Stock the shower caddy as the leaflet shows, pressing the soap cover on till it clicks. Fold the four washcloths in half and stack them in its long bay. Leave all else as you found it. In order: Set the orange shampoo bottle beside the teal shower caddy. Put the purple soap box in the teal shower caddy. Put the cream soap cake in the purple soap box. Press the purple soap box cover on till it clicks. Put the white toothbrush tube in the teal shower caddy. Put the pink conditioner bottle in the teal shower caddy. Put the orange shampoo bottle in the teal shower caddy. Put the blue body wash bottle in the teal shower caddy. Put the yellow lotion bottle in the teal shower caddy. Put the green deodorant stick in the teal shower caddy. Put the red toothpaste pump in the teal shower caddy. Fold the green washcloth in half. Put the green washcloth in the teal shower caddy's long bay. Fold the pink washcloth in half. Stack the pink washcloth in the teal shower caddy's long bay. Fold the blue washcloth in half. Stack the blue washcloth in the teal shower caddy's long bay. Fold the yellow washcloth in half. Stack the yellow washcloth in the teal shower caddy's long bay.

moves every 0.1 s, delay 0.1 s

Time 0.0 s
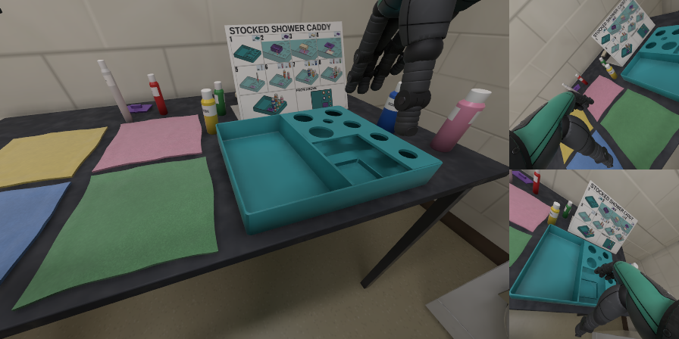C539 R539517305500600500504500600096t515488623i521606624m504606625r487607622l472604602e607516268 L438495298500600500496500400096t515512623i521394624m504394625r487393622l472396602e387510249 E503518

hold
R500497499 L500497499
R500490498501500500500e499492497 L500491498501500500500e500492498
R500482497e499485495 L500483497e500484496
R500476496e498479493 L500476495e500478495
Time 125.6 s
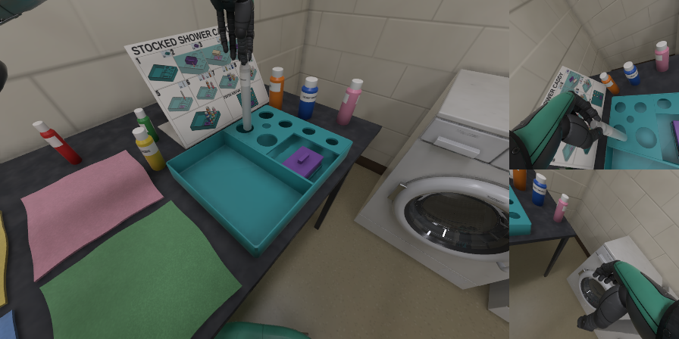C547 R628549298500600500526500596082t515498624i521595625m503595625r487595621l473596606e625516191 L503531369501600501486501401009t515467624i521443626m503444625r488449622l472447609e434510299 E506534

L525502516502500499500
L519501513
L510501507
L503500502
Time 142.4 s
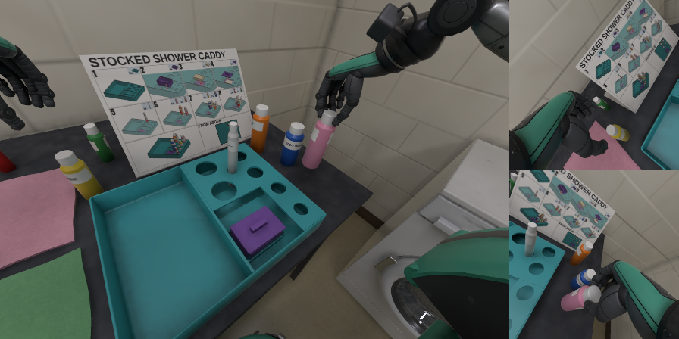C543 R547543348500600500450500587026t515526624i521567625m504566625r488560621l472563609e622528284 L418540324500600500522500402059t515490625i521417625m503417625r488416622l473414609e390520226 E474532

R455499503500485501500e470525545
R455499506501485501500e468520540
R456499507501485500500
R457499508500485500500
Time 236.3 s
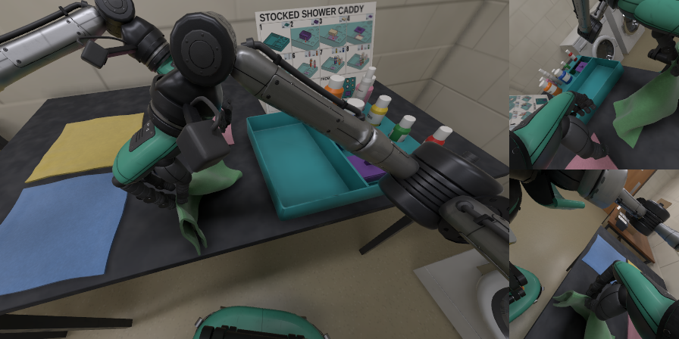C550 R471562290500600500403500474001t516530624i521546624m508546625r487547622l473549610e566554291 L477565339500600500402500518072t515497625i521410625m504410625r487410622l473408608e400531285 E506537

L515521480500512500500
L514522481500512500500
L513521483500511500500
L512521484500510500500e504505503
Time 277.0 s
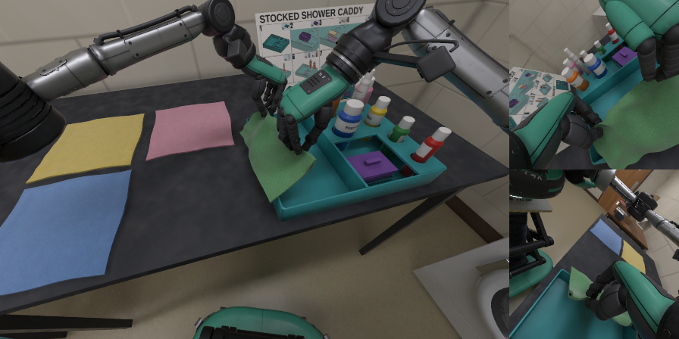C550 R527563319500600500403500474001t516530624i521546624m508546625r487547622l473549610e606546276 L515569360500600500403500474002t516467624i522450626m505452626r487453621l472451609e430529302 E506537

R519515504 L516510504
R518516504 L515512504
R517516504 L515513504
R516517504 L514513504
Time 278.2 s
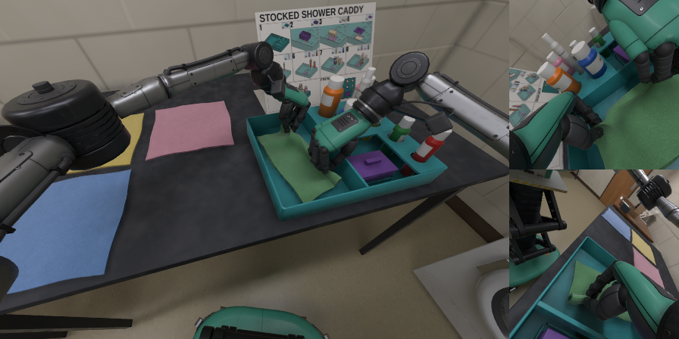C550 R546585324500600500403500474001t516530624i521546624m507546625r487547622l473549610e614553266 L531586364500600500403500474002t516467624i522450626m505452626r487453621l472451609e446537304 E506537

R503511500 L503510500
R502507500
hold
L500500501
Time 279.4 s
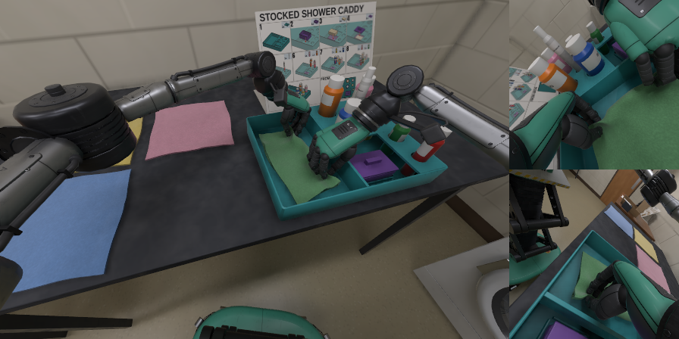C550 R547589324500600500403500474010t515532623i521556625m505558625r487559622l472561610e614554266 L532589365500600500403500474012t515467624i521440626m504440625r487440622l471438610e447538304 E506537

Rt500496501i500508500m499507500r501510499l501505499 Lt500506500i500494499m500494499r501494499l501495499
Ri500502500m500503500r500505500 L500500499t500501500i500499500m500497500
Rr500501501 Li500502500r500497500
Rt500501500
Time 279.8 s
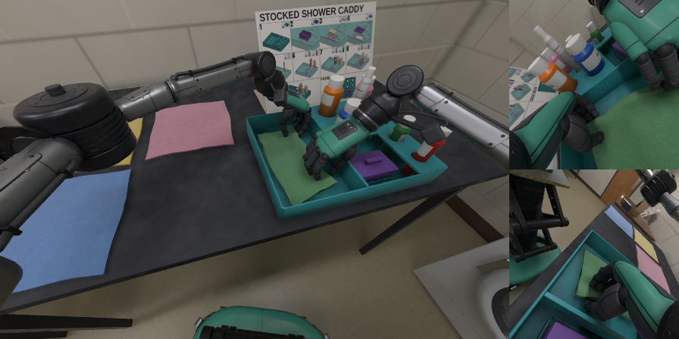C550 R547589324500600500403500474026t515527625i521567625m504567625r488569621l473569609e614554266 L532589365500600500403500474028t515475624i521431625m504432625r488432621l472430609e447538304 E506537

Rm500499500 Lm500501500
hold
hold
R500493500 L500494500
R499486500 L500487500
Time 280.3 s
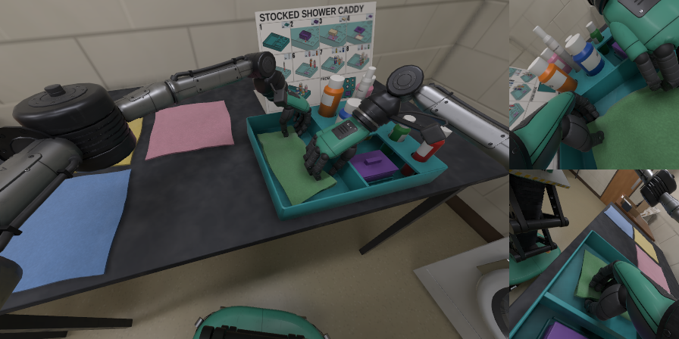C550 R547589324500600500403500474024t515527625i521567625m504566625r488567622l473569609e614553266 L532589364500600500403500474027t515474625i521432625m504433625r488432621l472430609e447537304 E506537

R499479499 L500480499
R498476499 L499476498
R496473499 L497473498
R494472498 L495473497
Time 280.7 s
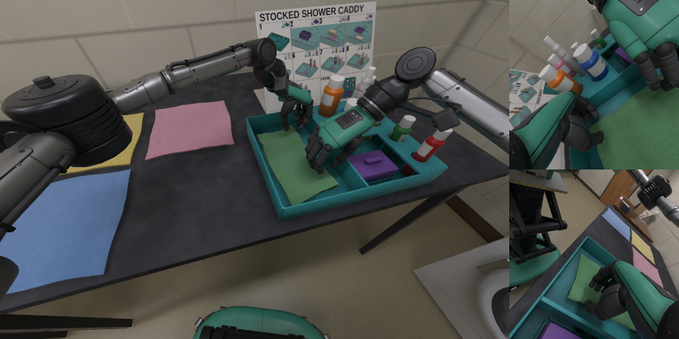C550 R546580324500600500403500474024t515527625i521567625m504566625r488567622l473569609e613550268 L532581364500600500403500474026t515474625i521432625m504433625r488432621l472430609e445533305 E506537

R492474497 L492474496
R489478497 L489478495
R488481497e496491507 L488481496e488489498
R489484497 L489484496
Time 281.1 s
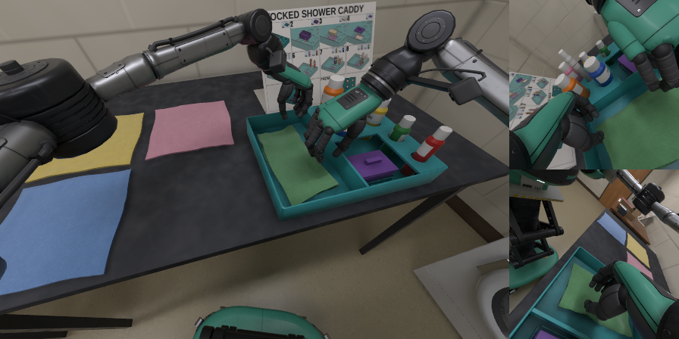C550 R542570323500600500403500474024t515527625i521567625m504566625r488567622l473569609e612547271 L528570363500600500403500474026t515474624i521432625m504433625r488432621l472430609e441529304 E506537

R490487497 L490486496
R492490497 L491490497
R495494499 L495494498
hold
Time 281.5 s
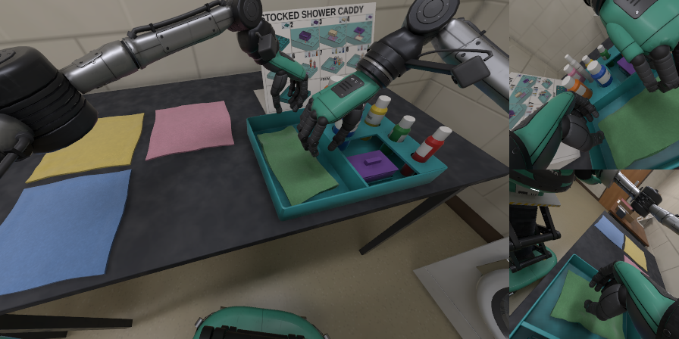C550 R539565322500600500403500474024t515527625i521567625m504566625r488567622l473569609e610546273 L524565361500600500403500474026t515474624i521432625m504433625r488432621l472430609e437527303 E506537

R500500500
hold
R498499499t500497500i500502500m500503500r500503500l500502500 L498498500t500503500i500498500m500497500r500497500l500497500
R485495498t500492500i500508500m500508500r500508500l500508500 L485494499t500508500i500492500m500492500r500492500l500491500
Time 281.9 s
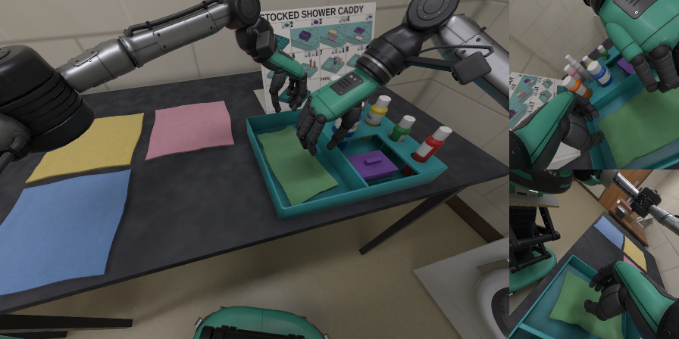C550 R538564322500600500403500474024t515527625i521567625m504566625r488567622l473569609e610546273 L524565361500600500403500474026t515474624i521432625m504433625r488432621l472430609e437527303 E506537

R470490496t500487500i500513500m500513500r500510500l500511500 L471489498t500514500i500487500m500486500r500488500l500487500
R458489496t500483500i500516500m500515500r500512500l500517500 L459487498t500517500i500483500m500485500r500487501l500483500
R453489497t500482500i500517500m500516500r500514500l500515499 L454488499t500518500i500482500m500483500r500485501l500485498e468496490
R451492499t500485500i500514500m500515500r500515500l500512498 L453491502t500514500i500486500m500486500r500485500l500489498e470497489
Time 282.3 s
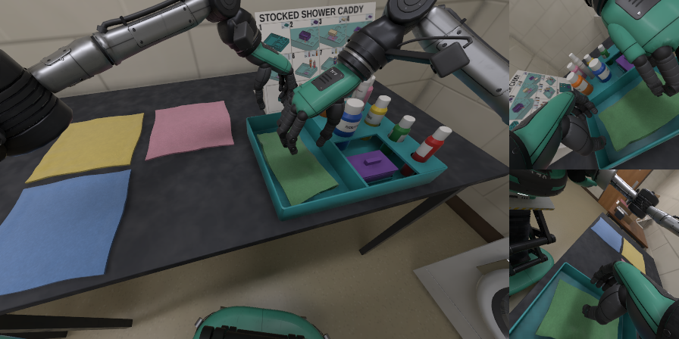C550 R525561321501600500403500474053t515513625i521581626m504581625r488579622l472585610e602544280 L511561361500600501403500474056t515489625i521417626m504418625r488419622l472413610e425526300 E506537

R452496501r500513500 L455494505l500494498e474500489
R452501504l500505498 L455500507e478503490
R453503508 L455504510l500497499e481504490
R454507511 L456507513e485505492
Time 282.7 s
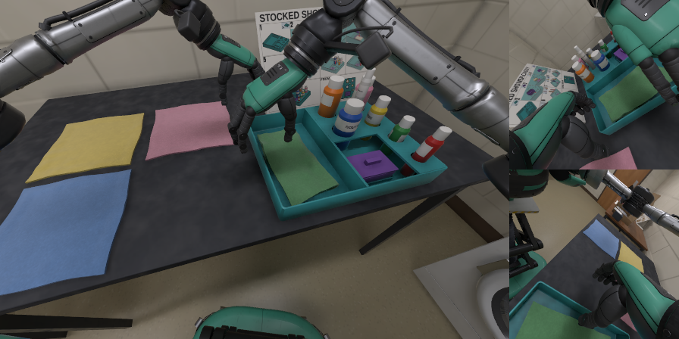C550 R504560322501600500403501474077t515501625i521593626m504593625r488593622l472594607e587543288 L492560363500600501403500474079t514500625i521406626m504406625r488406622l472405607e415527295 E506537

R456511514 L457510515e489506494
R458514517 L459514518e494507497
R459515519l500499500 L462516521e499506499
R462518518501500501500 L465518521
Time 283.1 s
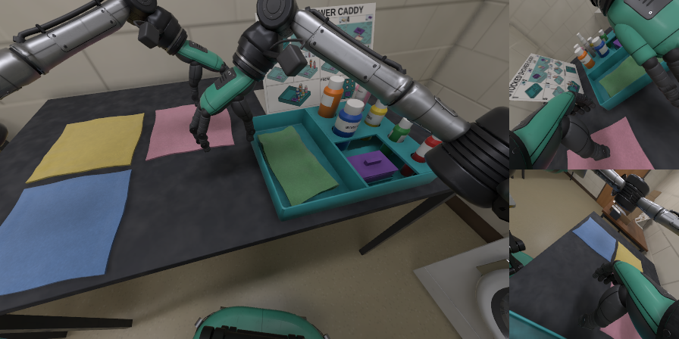C550 R486565329501600499403501474078t515500625i521593626m504593625r488594622l472595607e570542293 L474565370500600500403500474079t514500625i521406625m504406625r488406622l472404607e412530294 E506537

R466518518l500499501 L469518520
R472519518l500499501e468496501 L474517518
R476518517500500501500e472489500 L479516516
R481514515l500501500e476489499 L483514515
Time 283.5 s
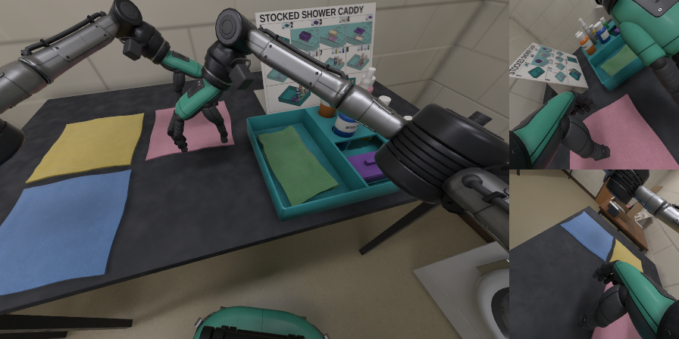C550 R472573336500600499403500474078t515501625i521593626m504593625r488594622l472594607e555539294 L461572378500600500403500474079t514500625i521406625m504406625r488406622l472404607e416533296 E506537

R486512512e480492498 L487512512
R492507507 L492507507
hold
hold
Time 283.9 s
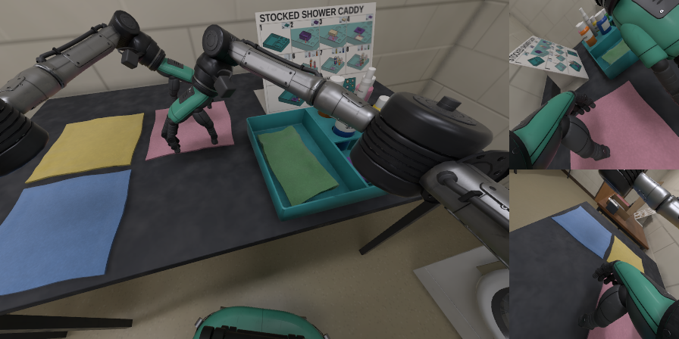C550 R466577340500600499403500474078t515501625i521593626m504593625r488594622l473594607e549537293 L456577382500600500403500474079t514500625i521406625m504406625r488406622l472404607e419534298 E506537

hold
hold
B504503500
B511508500
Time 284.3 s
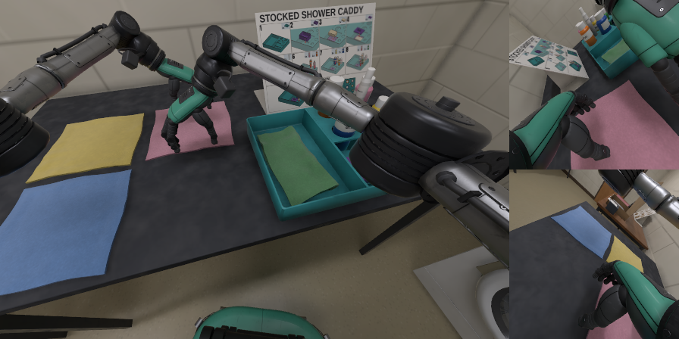C550 R466577340500600499403499474078t515501625i521593626m504593625r488594622l473594607e549537294 L456577382500600500403500474079t514500625i521406625m504406625r488406622l472404607e419534298 E506537

B519513500
R499502503500500500500 B525516500
B528519500
B529520500
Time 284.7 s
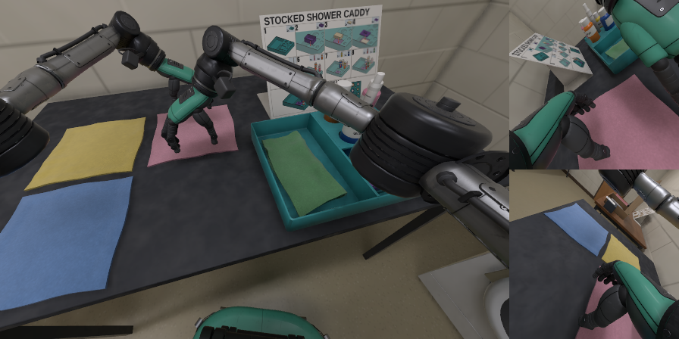C550 R466577340499600500403499474078t515501625i521593626m504593625r488594622l473594607e549537295 L456577382500600500403500474079t514500625i521406625m504406625r488406622l472404607e418534299 E506537

B528518500
B524515501
B518512501
B510507500
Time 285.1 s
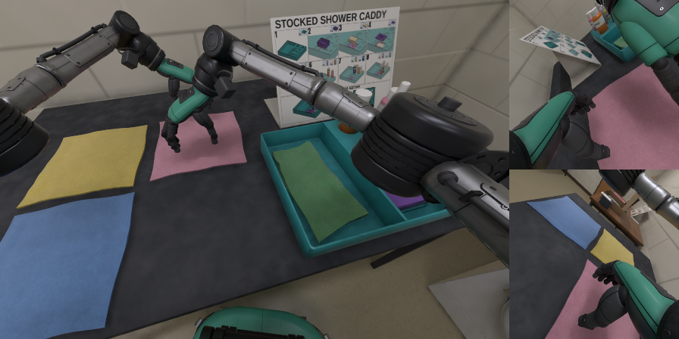C550 R466577340499600500403499474078t515501625i521593626m504593625r488594622l473594607e549537293 L456577382500600500403500474079t514500625i521406625m504406625r488406622l472404607e419533298 E506537

hold
hold
R501498498
hold
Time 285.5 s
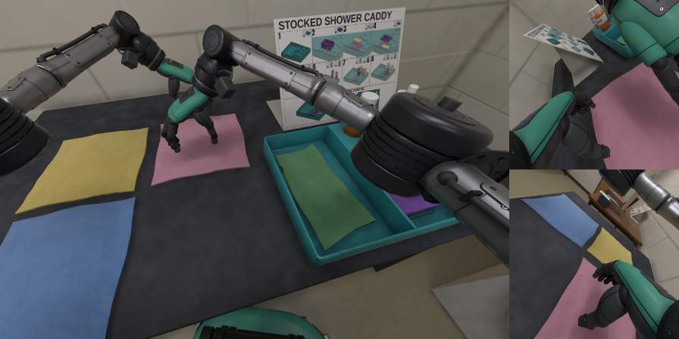C550 R466577340499600500403499474078t515501625i521593626m504593625r488594622l473594607e549537294 L456576383500600500403500474079t514500625i521406625m504406625r488406622l472404607e419534298 E506537

hold
hold
hold
hold
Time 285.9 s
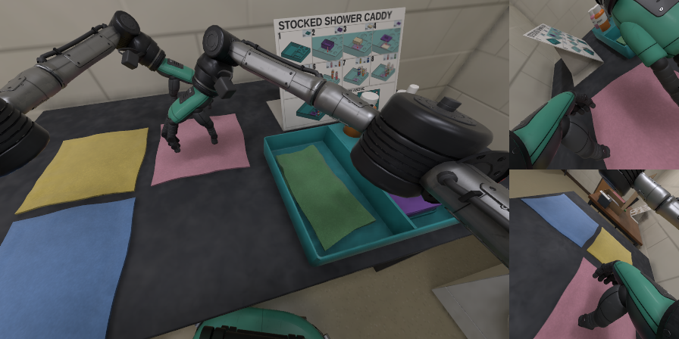C550 R466577340499600500403499474078t515501625i521593626m504593625r488594622l473594607e550537293 L456577382500600500403500474079t514500625i521406625m504406625r488406622l472404607e419534298 E506537

hold
hold
R500508500 L500508500
R501515500e503501500 L500516500
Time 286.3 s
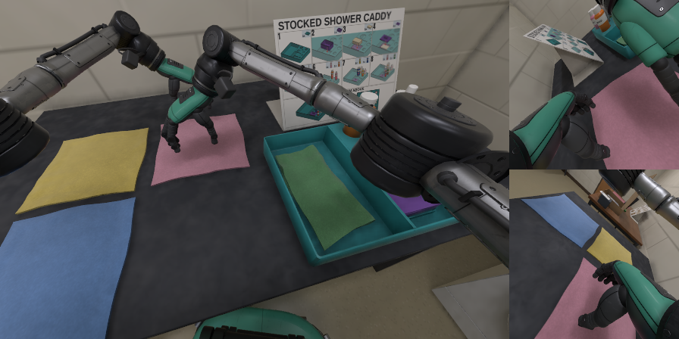C550 R466577340499600500403499474078t515501625i521593626m504593625r488594622l473594607e549538293 L456577382500600500403500474079t514500625i521406625m504406625r488406622l472404607e419534298 E506537

R501520500e504499501 L500520501
R501519500e503500500 L500519501
R500518500e500505499 L500519500
R500516500e500506499 L499516499
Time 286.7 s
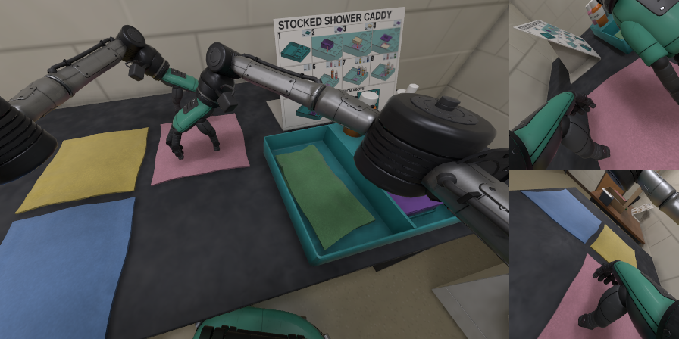C550 R467585340499600500403499474078t515501625i521593626m504593625r488594622l473594607e550538293 L456585383500600500403500474079t514500625i521406625m504406625r488406622l472404607e420538298 E506537

R500514499 L499514499
R500511500 L499511500
R500509500 L501508500
R500507499 L501507500
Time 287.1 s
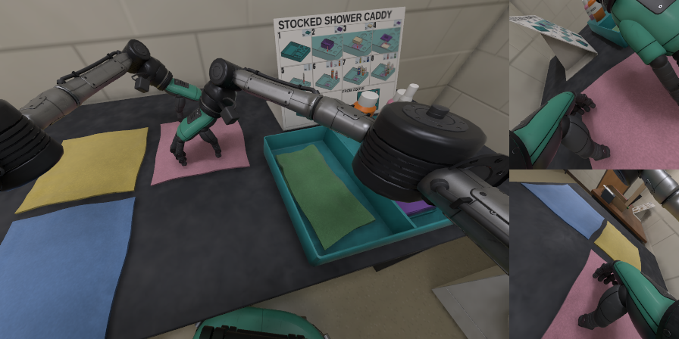C550 R467591340499600500403499474078t515501625i521593626m504593625r488594622l473594607e550541293 L456591383500600500403500474079t514500625i521406625m504406625r488406622l472404607e420540298 E506537

hold
L500501500
hold
Lt501500500
Rt501500499
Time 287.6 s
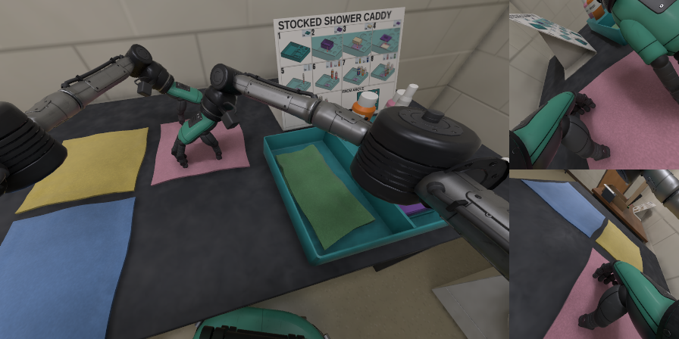C550 R467592340499600500403499474078t514500625i521593625m504593625r488594622l473594607e550541293 L456592383500600500403500474079t515500625i521406626m504406625r488406622l472404607e420540298 E506537

Ri501501500 L500501500500500499500
L500502500
Rt502500500 Lm500499500
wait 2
Rt500507501i500495500m500495500r500496500l500494502 Lt500495500i500505500m500506500r500505500l500505502
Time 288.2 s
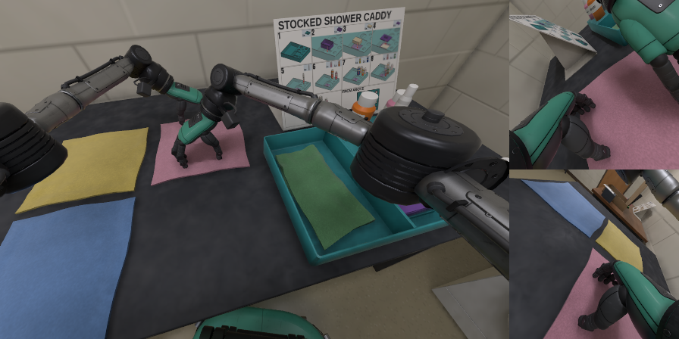C550 R467592340499600500403499474078t515500624i521593626m504593625r488594622l473594607e550541293 L456592383501600500403501474079t515500625i521406626m504407625r488406622l472404607e420541298 E506537

Ri500489500m500489500r500490500l500490502 Lt500490500i500511500m500511500r500511500l500510502
Ri500489500m500488500r500489500l500495501 Lt500489500i500512500m500512500r500511500l500511502
Rt500504500i500496500m500495500r500496500l500499499 Lt500498500i500501500m500501500r500504500l500504501
Ri500496500m500496500r500496500 Lt501486500i500505500m500503500r500503500l500502500
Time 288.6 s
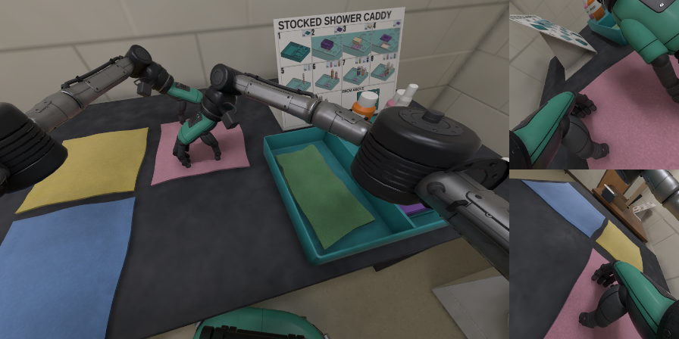C550 R467592340499600500403499474064t515505625i521584626m504584626r488584622l474583611e550541293 L456592383501600500403501474065t515495624i521416626m504415625r488416622l472415609e420541298 E506537

Rt500503500 Lt502473497i500512499m500506499r500503500l500503500
Rt500504500l499503498 Lt502465495i499517499m500509499
Rt500505500l499503498 Lt502469494i500517498m500511499r500505500l500505500
Rl499505498 Lt501485496i500512498m500511499r500510500l500509500
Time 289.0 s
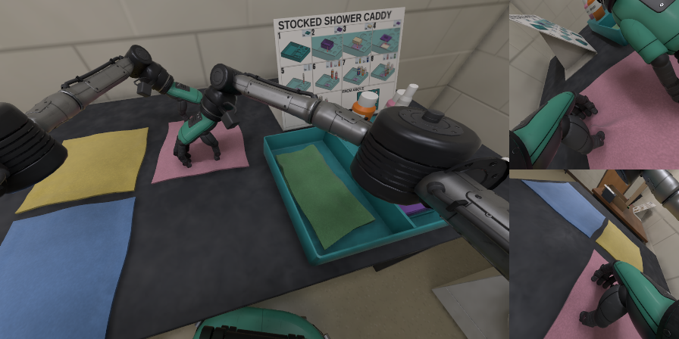C550 R467592340499600500403499474060t515507625i521582626m504583626r488582622l474583611e550541293 L456592383501600500403501474026t517465621i521427625m504422624r488420622l472419609e420541298 E506537

Rt500505500l499508498 Lt500499501m500510500r500513500l500512500
Rt500510499i500494499m500496499r500495500 Lt499506502i500504500r500511500l500511500
Rt501520498i499489499m500493499l499505499 Lt499507503r500508500l500507500
Rt501524496i499486498m500492498r500494500 Lt499506502m500503500r500505500l500505500
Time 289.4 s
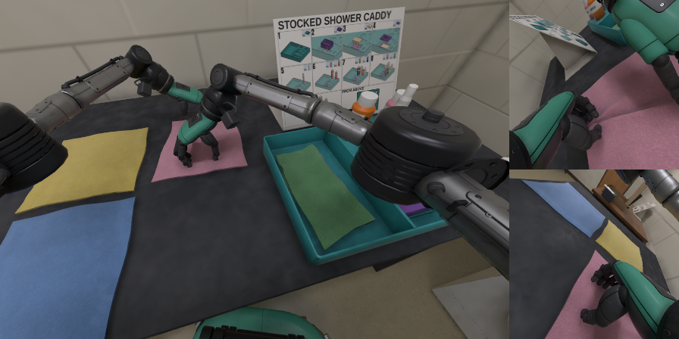C550 R467592340499600500403499474048t515516624i521578625m504580625r488578622l473590609e550541293 L456592383501600500403502474018t516465622i521433624m504431624r488433622l472432609e420541298 E506537

Rt501520497i500488499m500491499r500494500 Li500502500r500504500
Ri500491499m500492500r500492500 Ll500503500
Rt500503500i500494500m500493500r500491500 Lt500502501r500502500
Ri500496500m500494500r500492500 Lt500503501
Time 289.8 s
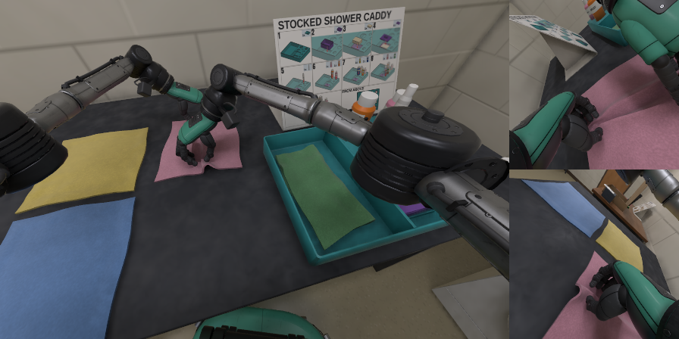C550 R467592340499600500403499474018t516535621i521565624m504571624r488570622l473589609e550541293 L456592383502600500403502474020t516468623i521434624m504433624r488437622l472435609e420541298 E506537

Rt500497501m500495500r500494500 L498502499t500503501i500501501m500501501l500501500
Rt500496501r500495499 Lt500503501r500501500
Rt500505499i500495499m500495499 Lt500495499i500505500m500503500l500501500
Rt501517494i500490497m500493498r500497500l500499500 Lt501483495i499512497m500507498r500502500l500502500
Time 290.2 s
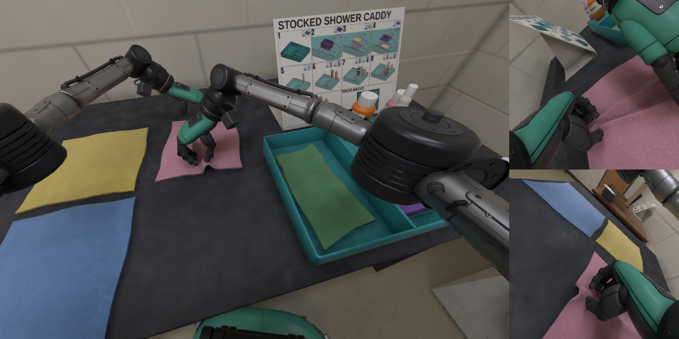C550 R467592340499600500403499474016t516533622i521562624m504566624r488563621l472589609e550541293 L456592383502600501403502474021t515470624i521434625m504434625r488438622l472436609e420541298 E506537

Rt502521492i500488496m500492498 Lt503472489i499517495m500510497r500502500
Rt502517493i500490497m501493498r500497500 Li499515495r500503500l500503500
R500500500t502515494i499490497r500497500l500498500 Li500513496m500507498r500503500
Rm500496499r500497500 Lt502481492m500507498l500502500
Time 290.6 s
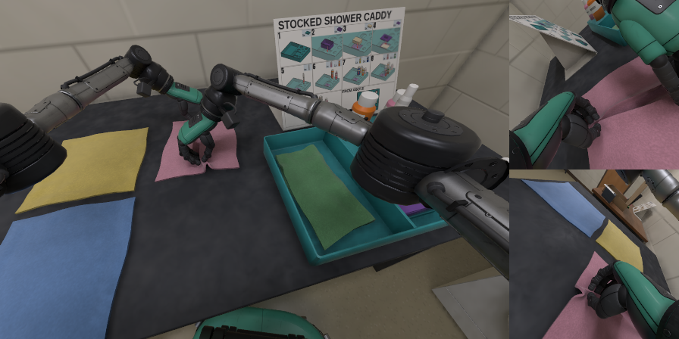C550 R467592340499600500403499474003t516541620i521558623m505559623r488560622l473588609e550541293 L456592383501600500403501474005t516459621i521439624m504439624r488441622l472439609e420541298 E506537

Rt502516493i499489496m500496499r500497500 Li500514495r500502500l500502500
Rt502517492i500488496m500495499l500499500 Lt502480492i499515495m501508498r500503500l500503500
Rr500498500l500499500 Lt502480491i499516495l500503500
R499499500t501514494i499489497m500496499 L500501500t502483493i499514496
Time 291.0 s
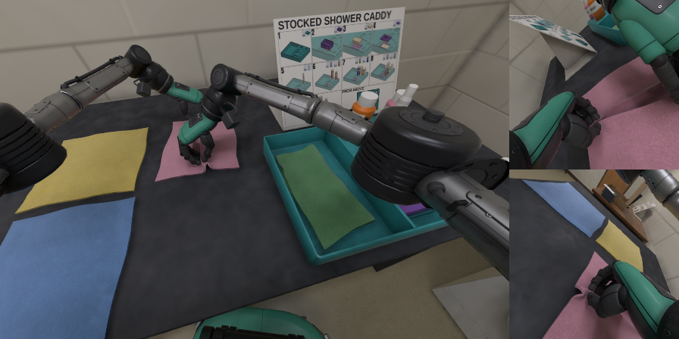C550 R467592340499600500403499474002t516541621i521558624m504557623r488557622l473585609e550541293 L456592383501600501403502474004t516459622i521440625m504440625r488444622l472442609e420541298 E506537

R499497500t501512495i499490497r500498500l500499500 L500499499t501485494r500502500l500502500
R500494501t501511496i499491498m500497500 L500496499t501486495i499513496m500507498r500502500l500502500
R500492501t501511497r500498500 L500492499t501486495i499512496r500502500
R500490500t501510497 L500489499t501487495r500502500
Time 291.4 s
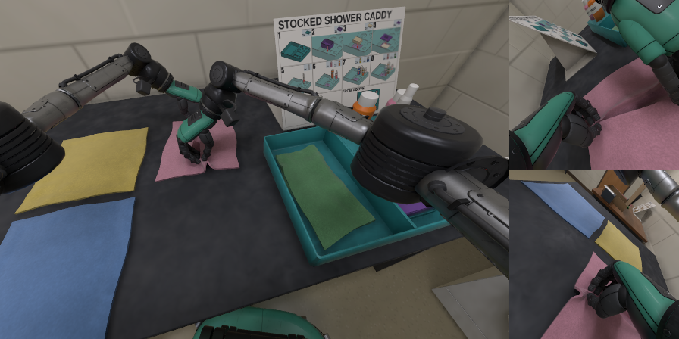C550 R467590340499600500403499474002t516540622i521557625m504556624r488555622l473584609e550540293 L456590382501600500403501474004t516460623i521441625m504442625r488446622l472444609e420540297 E506537

R500488500r500498500 L500487499r500502500l500502500
R500488500t501511496m500497499r500498500 L501488499
R500489500 L501488499t501487495
R500490500t501510496 L500489500
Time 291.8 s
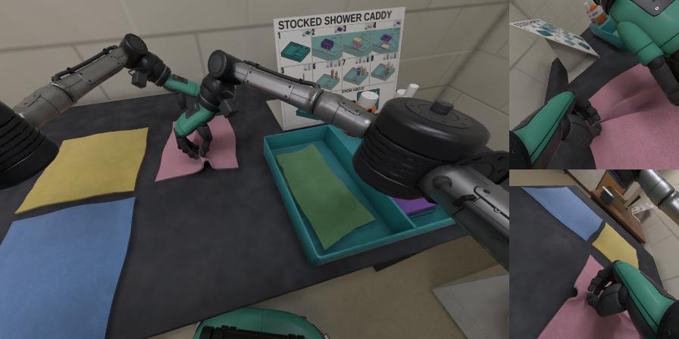C550 R467585340499600500403499474002t516540622i521557625m504556624r488553622l473584609e550538293 L456585382501600500403501474004t516460623i521441625m504442625r488448622l472446609e419538297 E506537

R500491500 L500490500
R500492500 L500493500
R500493500 L500494500t501488496i499510497
L500495500
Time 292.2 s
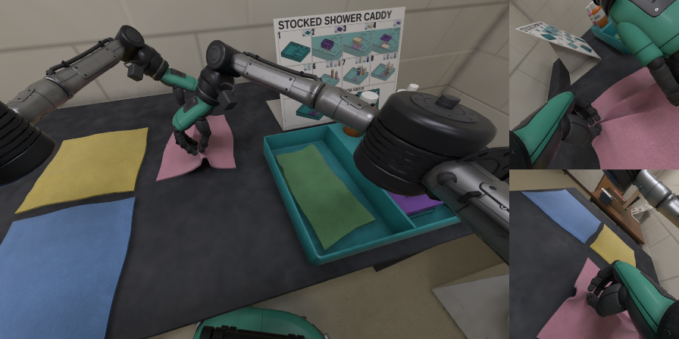C550 R467582341499600500403499474002t516540622i521557625m504556624r488553622l473584609e550537293 L456582382501600500403501474004t516461623i521442625m504442625r488448622l472446609e419537297 E506537

R500498500
Lt501487495i500510496r500501500
Lt501486495
Lm500506498
R500497499 L500496499
R500491499 L500491499i499510497
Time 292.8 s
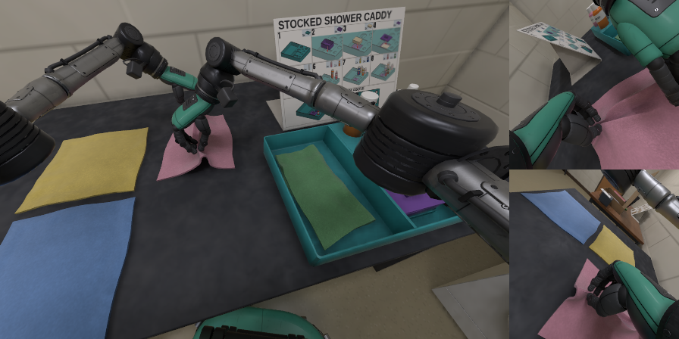C550 R467581341499600500403499474002t516540622i521557625m504556624r488553622l473584609e550536293 L456581382501600500403501474004t516461623i521442625m504443625r488449622l472446609e419536297 E506537

R500485499e502488500 L500485499l500501500
R500481498e502483500 L501481499
R501479498e502483500 L501479498r500501500
R501477497 L501477497
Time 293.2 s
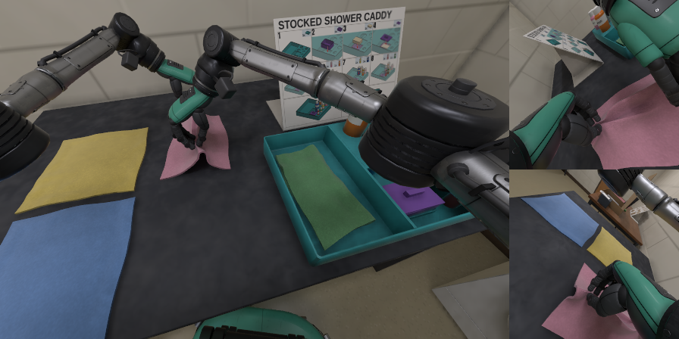C550 R467575340499600500403499474002t516540622i521557625m504556624r488553622l473584609e551531294 L456575382501600500403501474003t516461623i521443626m504443626r488449622l472447609e419533297 E506537

R502477496 L501477495
R502477494 L502477494e494488497
R504478491 L504478491
R506479489e514487500 L506479489
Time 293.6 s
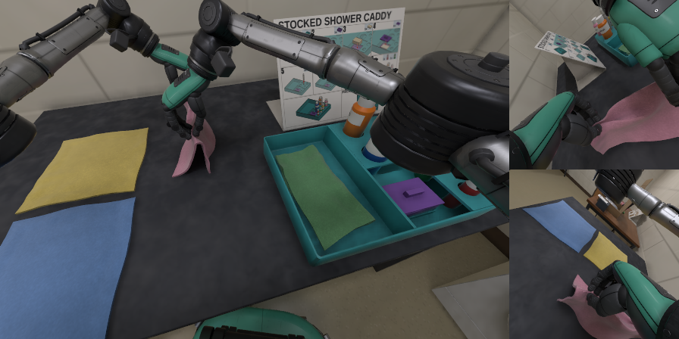C550 R467566338499600500403499474002t516540622i521557625m504556624r488553622l473584609e553526294 L457565380501600500403501474003t516461623i521443626m504443626r488449622l472447609e416529296 E506537

R507482485e519487499 L507483486i500510496
R508486483 L507486483
R509491480 L508490480
R509493479 L509493479
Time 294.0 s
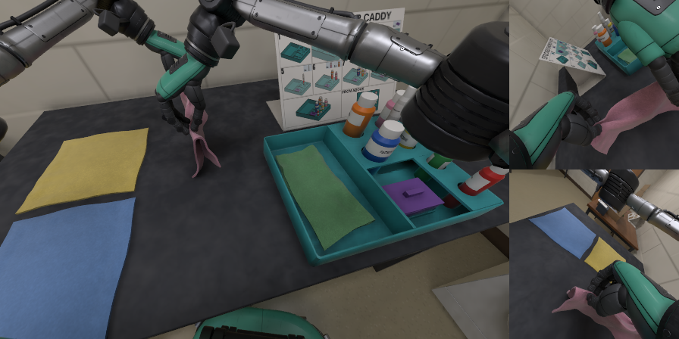C550 R471559332499600500403499474002t516540622i521557625m504556624r488553622l473584609e562522294 L460559374501600501403501474003t516461624i522443625m504443626r488449622l472447609e410528293 E506537

R508495479 L509496479
R508496480 L508497480
R507498482 L507498481
R507498484e515495497 L506498484
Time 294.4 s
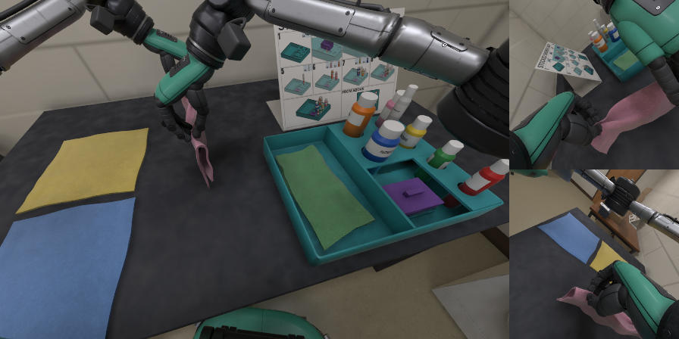C550 R474557323499600500403499474002t516540622i521557625m504556624r488553622l473584609e570522293 L464557365501600501403501474003t516461624i522443625m504443626r488449622l472447609e404529288 E506537

R506499486 L506498486
R505499489 L505499488
R503500493 L503500492
R501500496
